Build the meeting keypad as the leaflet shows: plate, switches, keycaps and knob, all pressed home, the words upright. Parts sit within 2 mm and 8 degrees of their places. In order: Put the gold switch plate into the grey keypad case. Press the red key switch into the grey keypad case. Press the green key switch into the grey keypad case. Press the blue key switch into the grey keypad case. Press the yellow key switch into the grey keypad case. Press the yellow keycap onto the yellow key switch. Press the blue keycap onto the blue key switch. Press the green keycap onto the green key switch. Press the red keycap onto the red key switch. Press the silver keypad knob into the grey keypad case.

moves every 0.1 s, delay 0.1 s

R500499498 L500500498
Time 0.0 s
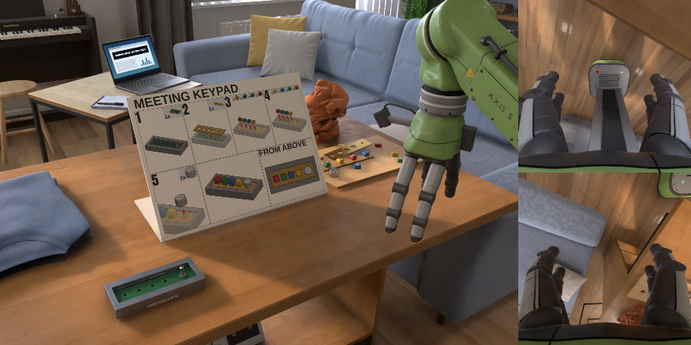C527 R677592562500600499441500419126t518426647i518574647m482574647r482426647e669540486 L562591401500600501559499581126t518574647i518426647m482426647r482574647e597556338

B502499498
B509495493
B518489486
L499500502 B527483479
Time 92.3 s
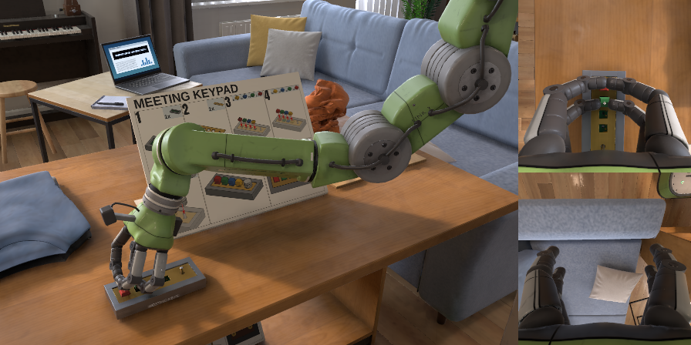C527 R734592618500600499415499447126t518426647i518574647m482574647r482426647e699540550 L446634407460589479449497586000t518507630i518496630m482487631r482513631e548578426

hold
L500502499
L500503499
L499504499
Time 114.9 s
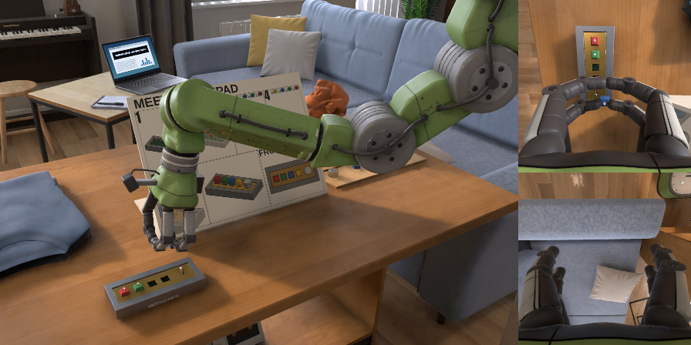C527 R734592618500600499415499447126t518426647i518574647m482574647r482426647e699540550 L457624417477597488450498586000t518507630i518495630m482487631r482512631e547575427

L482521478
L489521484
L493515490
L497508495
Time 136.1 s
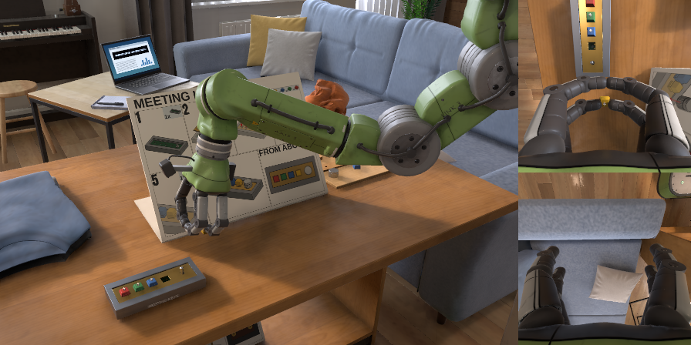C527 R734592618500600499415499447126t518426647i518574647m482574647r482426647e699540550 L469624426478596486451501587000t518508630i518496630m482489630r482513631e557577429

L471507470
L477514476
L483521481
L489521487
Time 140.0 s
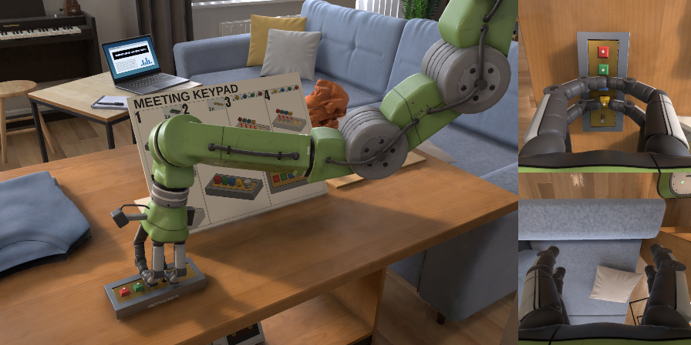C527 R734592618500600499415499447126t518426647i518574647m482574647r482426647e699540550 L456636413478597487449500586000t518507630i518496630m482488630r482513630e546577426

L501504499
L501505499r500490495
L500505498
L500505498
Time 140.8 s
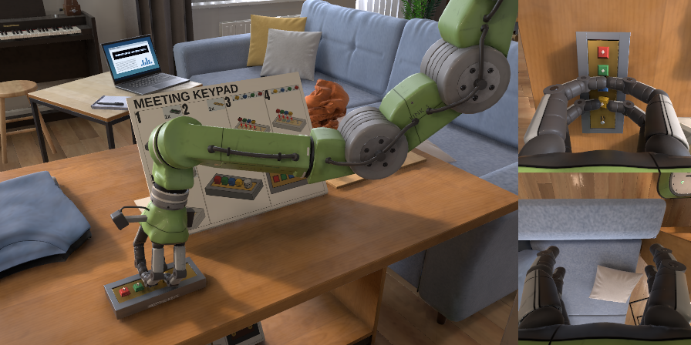C527 R734592618500600499415499447126t518426647i518574647m482574647r482426647e699540550 L456637413478597487449500586000t518507630i518496630m482487631r482511627e546577426

hold
L501507498
L502508498
hold
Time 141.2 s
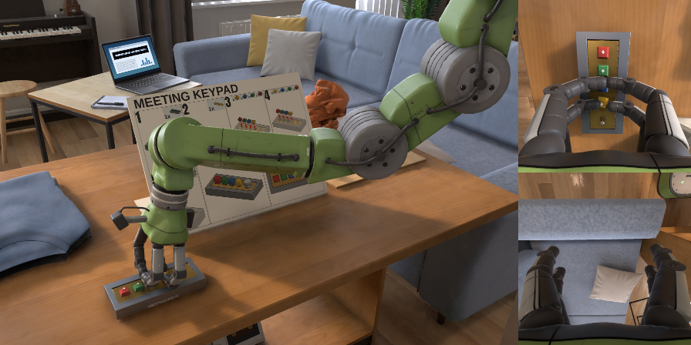C527 R734592618500600499415499447126t518426647i518574647m482574647r482426647e699540550 L456637413478597488449499586000t518507630i518496630m482487631r482511627e546577426

L502509499
hold
L502510498
hold
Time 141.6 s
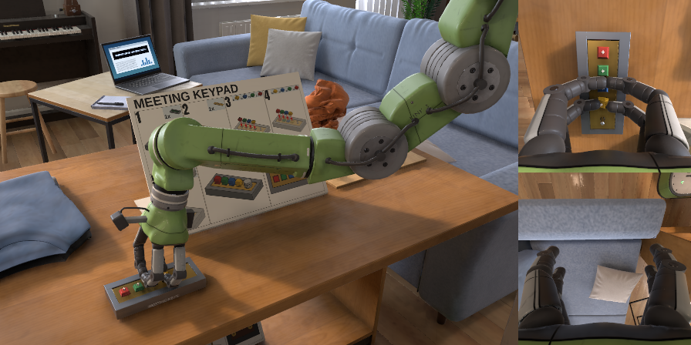C527 R734592618500600499415499447126t518426647i518574647m482574647r482426647e699540550 L456637413478597488449499586000t518507630i518496630m482487631r482511626e546577426

L499501499500500500500
hold
hold
hold
hold
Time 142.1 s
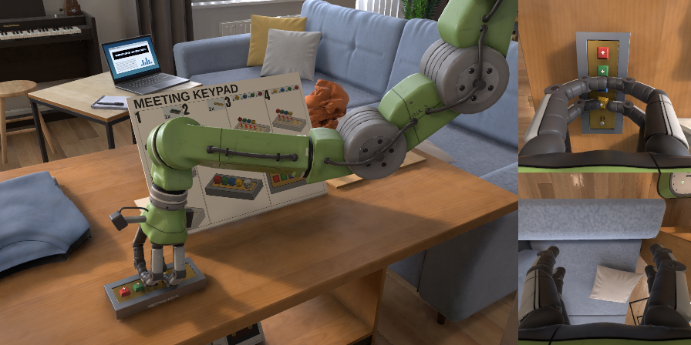C527 R734592618500600499415500447126t518426647i518574647m482574647r482426647e699540550 L456637413478597488449499586000t518506630i518497630m482487631r482511627e546577426

hold
hold
L500502498
L500501498
hold
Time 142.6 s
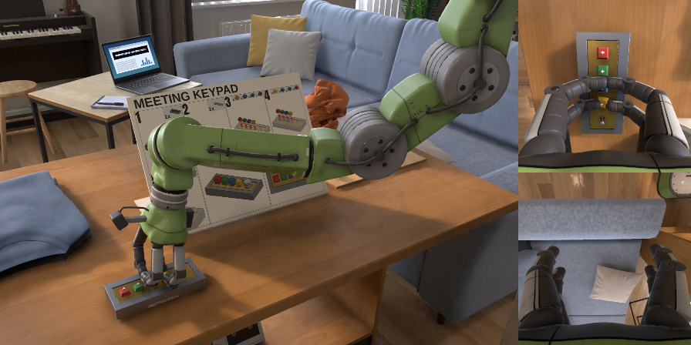C527 R734592618500600499415499447126t518426647i518574647m482574647r482426647e699540550 L456637413478597488449499586000t518506630i518497630m482487631r482511628e546577426

L500500498
L500499498
L500499498r500492497
L500498498
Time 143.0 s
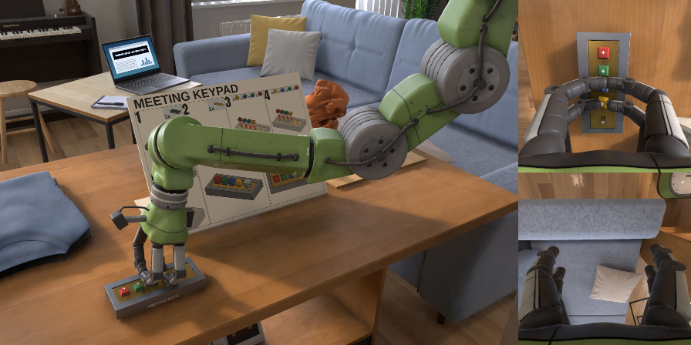C527 R734592618500600499415499447126t518426647i518574647m482574647r482426647e699540550 L456637413478597488449499586000t518506630i518497630m482487631r482511629e546577426

hold
L500498499
L500499499
L500499499
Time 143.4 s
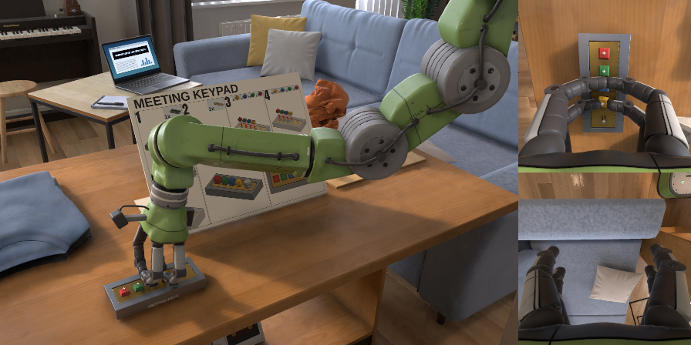C527 R734592618500600499415499447126t518426647i518574647m482574647r482426647e699540550 L456636413478597488449499586000t518506630i518497630m482487631r482511629e546577426

hold
hold
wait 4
L500500498499499499500
L500500499497499498500
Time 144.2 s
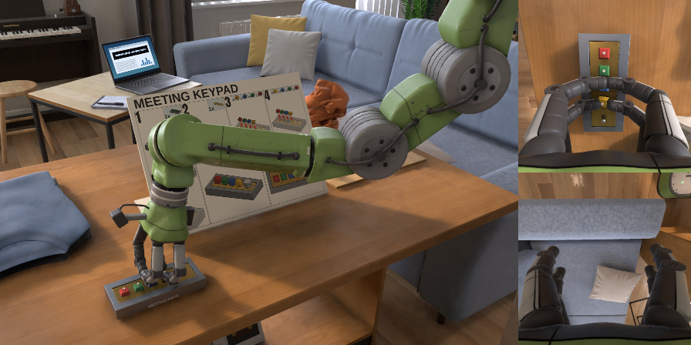C527 R734592618500600499415499447126t518426647i518574647m482574647r482426647e699540550 L456636413478597487449500586000t518506630i518497630m482487631r482511629e546577426

L499500500496499498500
L499500500496499498500
L499501499496499498500
L499501499496498498500
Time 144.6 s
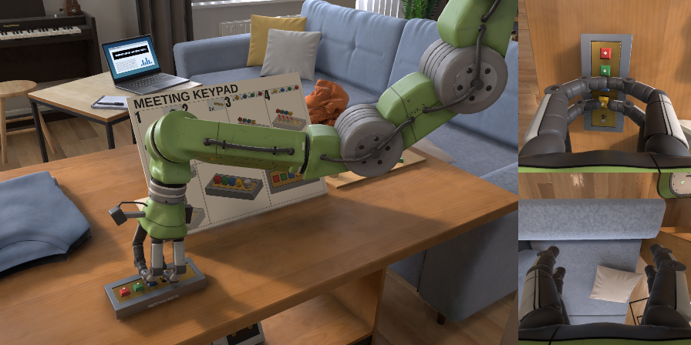C527 R734592618500600499415499447126t518426647i518574647m482574647r482426647e699540550 L456636413481596481448507585000t518506630i518497630m482487631r482511629e544576427

L499501499496498498500
L499500499496499498500
L499500498497499498500
L499500498498499499500
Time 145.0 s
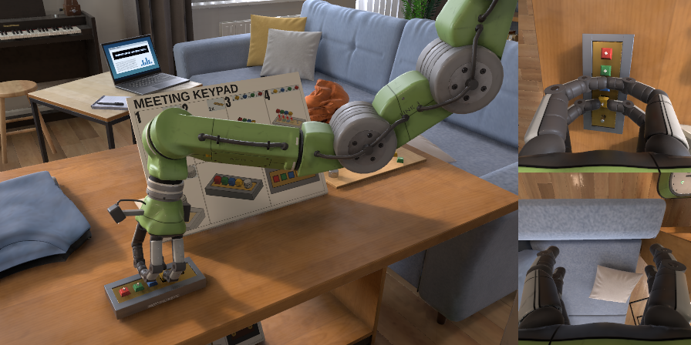C527 R734592618500600499415499447126t518426647i518574647m482574647r482426647e699540550 L456636413485596475446513583000t518506630i518497630m482487631r482512629e542575428

hold
L499501498499500500500
hold
hold
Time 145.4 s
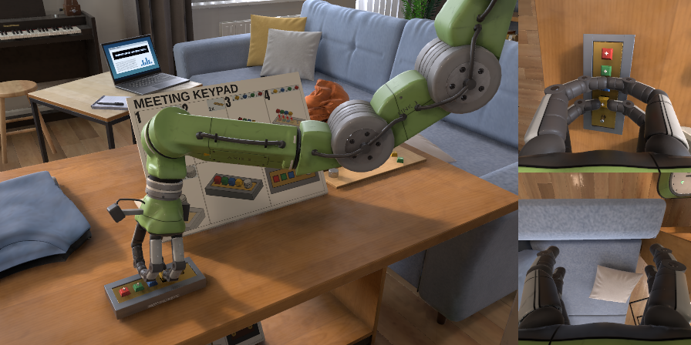C527 R734592618500600499415499447126t518426647i518574647m482574647r482426647e699540550 L456636413485595474446515583000t518506630i518497630m482487631r482512629e542575429

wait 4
L500502498
hold
L500503498
L500503498
L500503498
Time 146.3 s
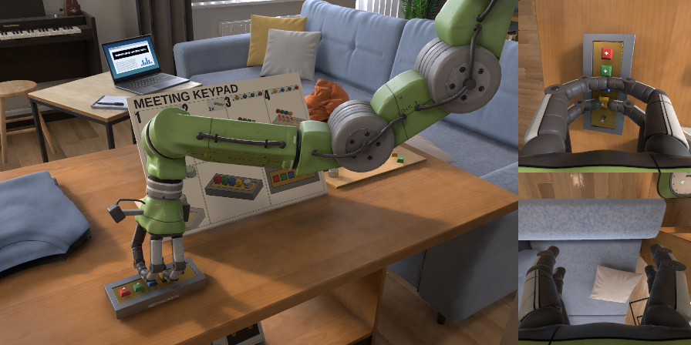C527 R734592618500600499415499447126t518426647i518574647m482574647r482426647e699540550 L456636413485595474446514583000t518506630i518497630m482487631r482512629e542575429

L500504498
hold
L501504498
L501505498
L501506498
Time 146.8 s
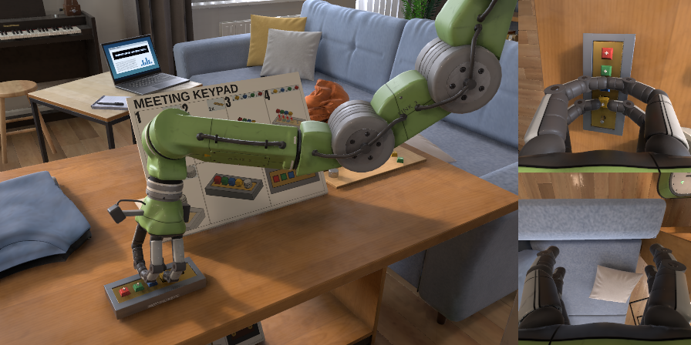C527 R734592618500600499415499447126t518426647i518574647m482574647r482426647e699540550 L456636413485595474446514583000t518506630i518497630m482487631r482512629e542575429

L501506498
L500506497
L500507497
L500507498
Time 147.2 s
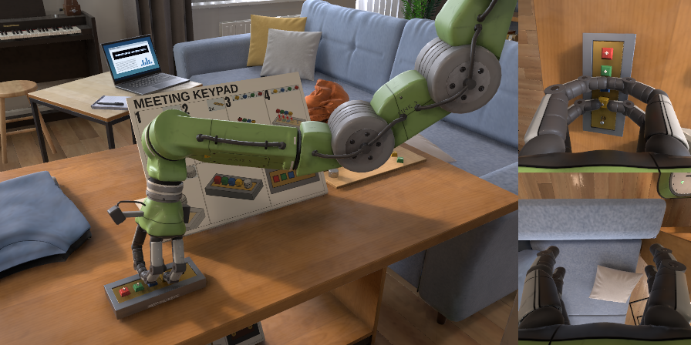C527 R734592618500600499415499447126t518426647i518574647m482574647r482426647e699540550 L456637413485595474446514583000t518506630i518497630m482487631r482512628e541575429

hold
L501507498
L501508498
hold
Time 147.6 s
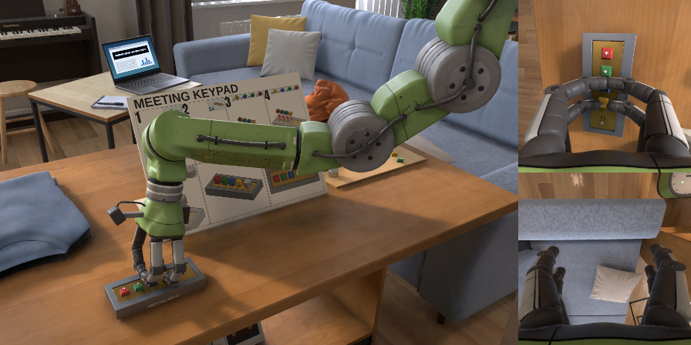C527 R734592618500600499415499447126t518426647i518574647m482574647r482426647e699540550 L456637413485595474446514583000t518506630i518497630m482487631r482511627e541575429

L502508498
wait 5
L501506498
L501504498
L501502498
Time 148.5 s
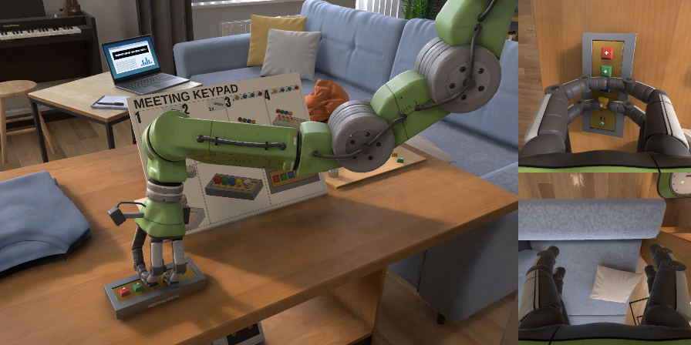C527 R734592618500600499415499447126t518426647i518574647m482574647r482426647e699540550 L456637413485595474446514583000t518506630i518497630m482487631r482511627e541575429

L500501498
L500500498
L499498498
hold
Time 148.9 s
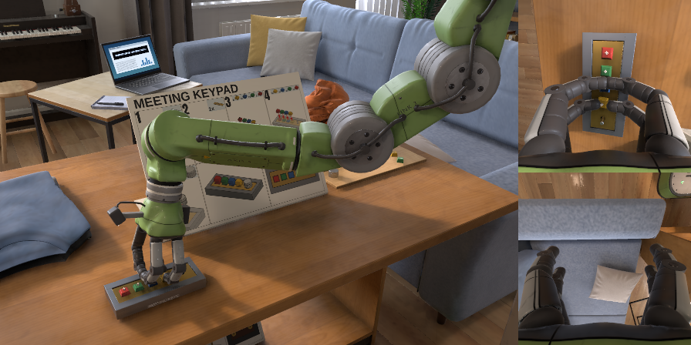C527 R734592618500600499415499447126t518426647i518574647m482574647r482426647e699540550 L456637413486595474446514583000t518506630i518497630m482487631r482511628e542575429

hold
L499499498500500500500
hold
hold
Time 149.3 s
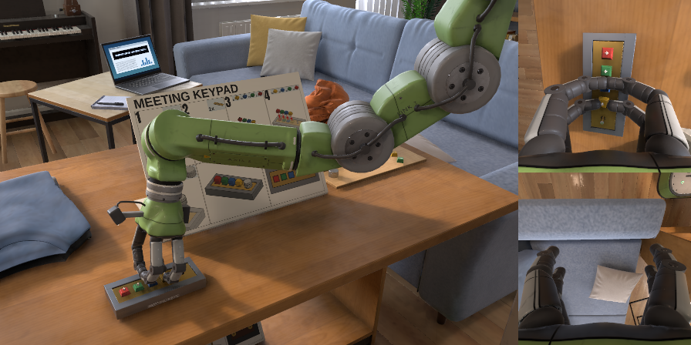C527 R734592618500600499415499447126t518426647i518574647m482574647r482426647e699540550 L456637413486595474446515583000t518506630i518497630m482487631r482512629e542575429

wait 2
L499500498
L499501498
L499502498
L499503498
L499504498
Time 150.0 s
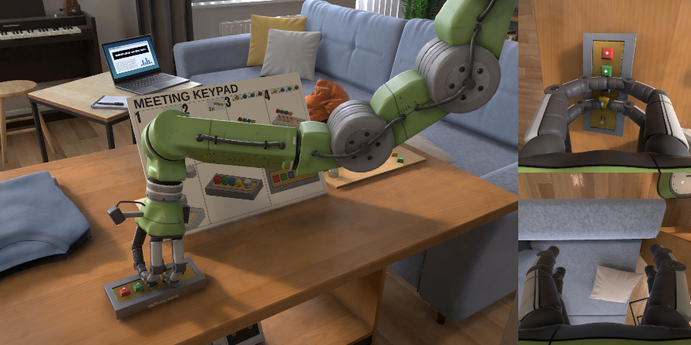C527 R734592618500600499415499447126t518426647i518574647m482574647r482426647e699540550 L456637413486595474446515583000t518506630i518497630m482487631r482512628e541575429

L499505498
L500506498
L500506498
L500507498
L500508498
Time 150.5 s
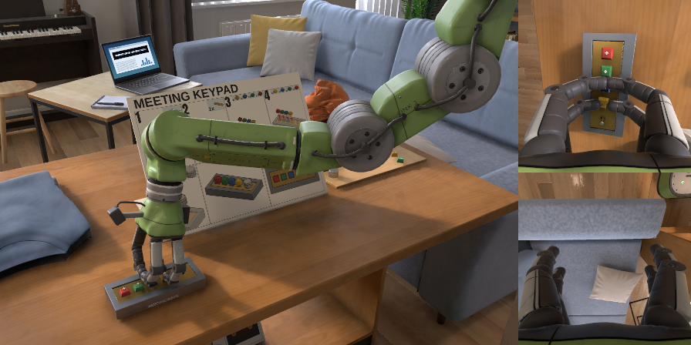C527 R734592618500600499415499447126t518426647i518574647m482574647r482426647e699540550 L456637413486595474446514583000t518506630i518497630m482487631r482511628e541575429

hold
L501509498
hold
L501510498
L501511498
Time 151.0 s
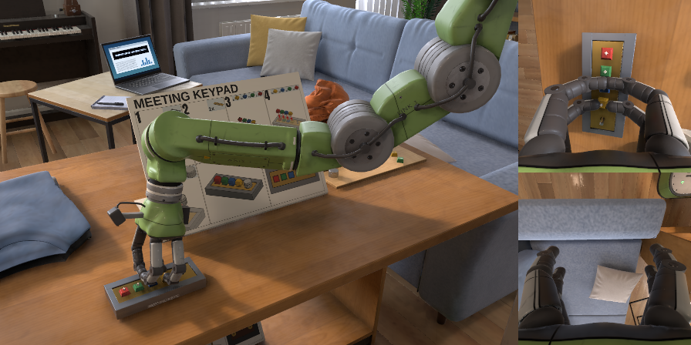C527 R734592618500600499415499447126t518426647i518574647m482574647r482426647e699540550 L456637413485595474446514583000t518506630i518497630m482486630r482511627e541575429

L501511498
L501512498
hold
L499502499500500500500
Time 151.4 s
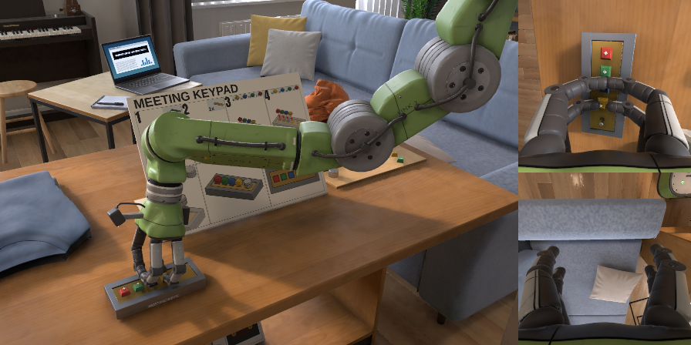C527 R734592618500600499415499447126t518426647i518574647m482574647r482426647e698540550 L456637413485596475446514583000t518506630i518497630m482486630r482510627e541575428

hold
L499502499499500500500
hold
hold
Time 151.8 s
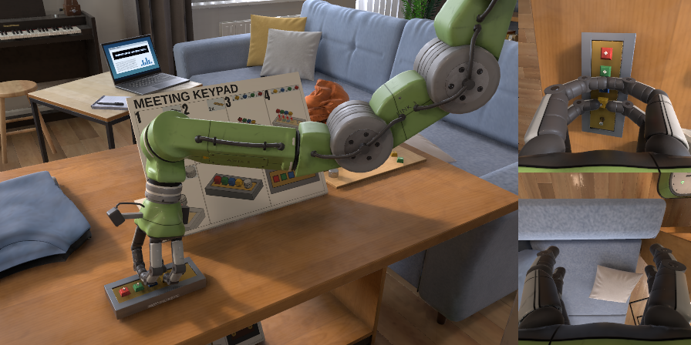C527 R734592618500600499415499447126t518426647i518574647m482574647r482426647e699540550 L456637413486596474445514583000t518506630i518497630m482486631r482510628e541575429

hold
L499501499500500500500
hold
hold
hold
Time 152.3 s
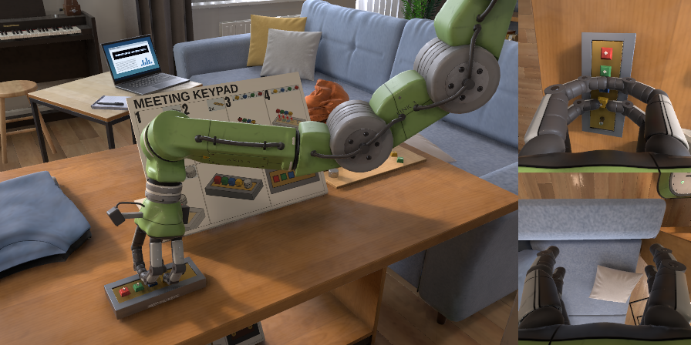C527 R734592618500600499415499447126t518426647i518574647m482574647r482426647e699540550 L456637413486596474445514583000t518506630i518497630m482486631r482510628e541575429

hold
L500501499t500498498i500504496m500509495r500495498
L500502498t500506500i500494499m500502497r500502501
Lt500512502i500485501m500496499r500508502
Lt500512503i500484502m500494500r500509503
Lt500508501m500493501r500510503
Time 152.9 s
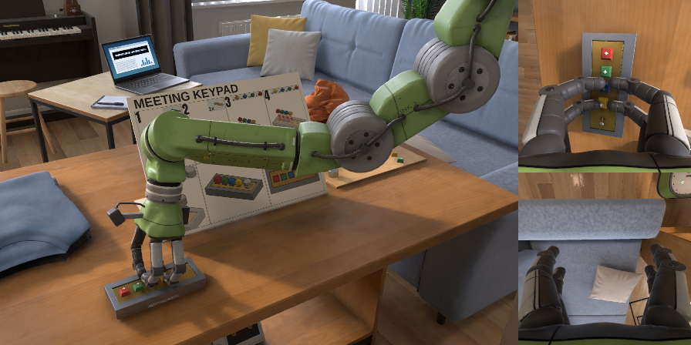C527 R734592618500600499415499447126t518426647i518574647m482574647r482426647e699540550 L456637412486596474445514583014t518516631i518486630m482484630r482514629e541575428

Lm500496501r500509503
Lm500499500r500508503
Lr500508503
hold
Lr500508504
L500502500
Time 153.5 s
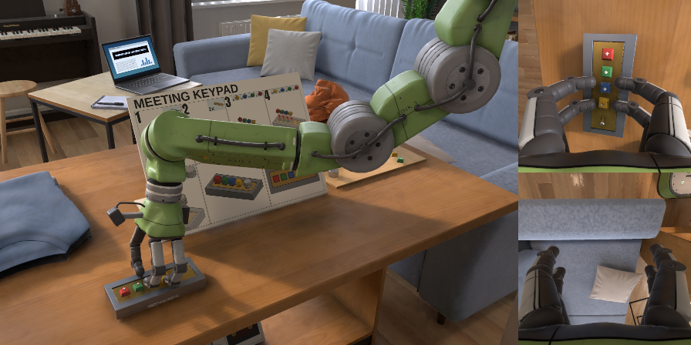C527 R734592617500600499415499447126t518426647i518574647m482574647r482426647e699540550 L456637412486596474446514583023t518520631i518481631m482480631r482519630e541575428

hold
L499501500r500508504
hold
Lr500508504
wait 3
L499501500r500508505
Lr500509505
L499500500
L499500500
L499499500
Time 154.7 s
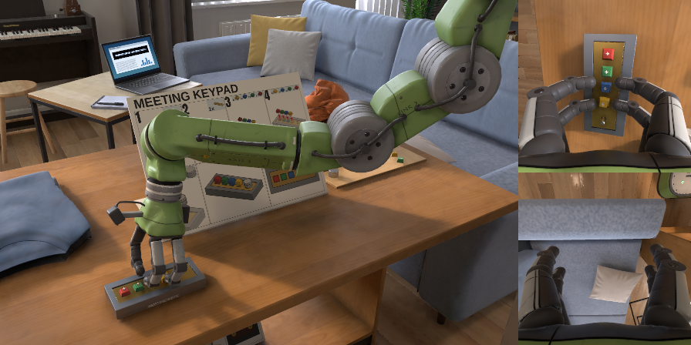C527 R734592618500600499415499447126t518426647i518574647m482574647r482426647e699540550 L456636412486596474446514583023t518520631i518481631m482480631r482519631e541575428

L499497500
L499496500500500500500
L499496500r500507501
L499497500r500505500
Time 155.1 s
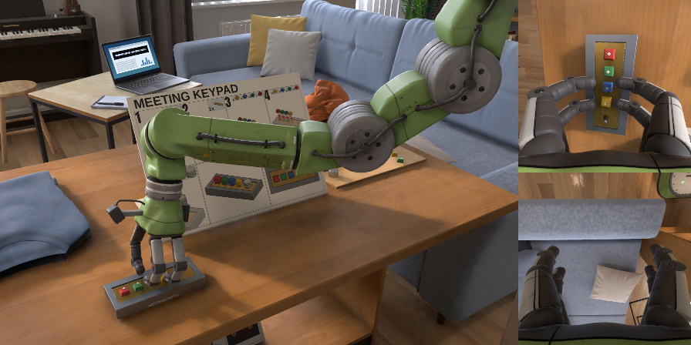C527 R734592617500600499415500447126t518426647i518574647m482574647r482426647e699540550 L456635412486596474446514583023t518520631i518481631m482480631r482523634e542575429

Lr500498498
Lr500494497
Lr500493498
Lr500495498
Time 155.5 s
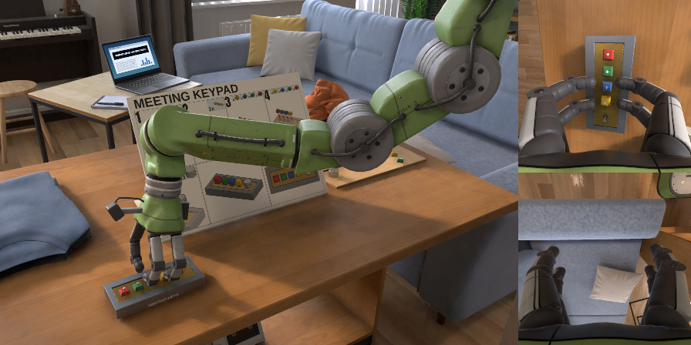C527 R734592618500600499415499447126t518426647i518574647m482574647r482426647e699540550 L456635412486595474446514583023t518520631i518481631m482480631r482523632e541575429

hold
Lt500499500i500502500m500502500r500497499
L500497499502500500500t500496500i500506500m500505500r500495500
L499494498505501499500m500505500r500495500
